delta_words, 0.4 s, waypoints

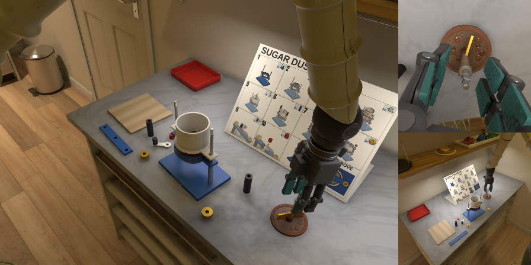R 233 589 455, -10 99 -2, 21 0 -98, 44. Base. Camera 680, 0 65 76, 100 0 0

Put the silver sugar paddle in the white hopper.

R right 2 down 2 near 1 tipaway 0 B500500500
